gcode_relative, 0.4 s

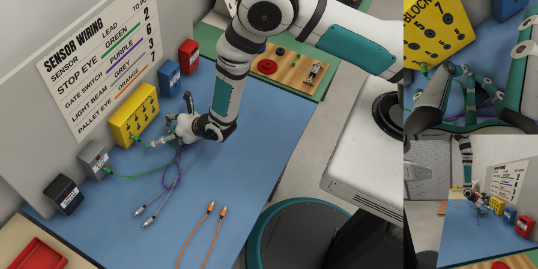R 641 87 36, 75 -10 -65, -66 -7 -75, 15, tips 0 -16 146, 113 -37 129, 8 13 146, -8 12 146, -111 -36 131. Base. Camera 207 618 958, 30 -49 -82, -86 -51 -1

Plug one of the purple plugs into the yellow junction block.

G91 G1 X-2.0 Y0.1 Z9.3 A0.0 B0.0 C0.0 S27.6
M100 (thumb) 0.0 -4.1 0.0
M100 (middle) 3.2 3.5 -0.1
M100 (ring) -2.7 3.1 0.1
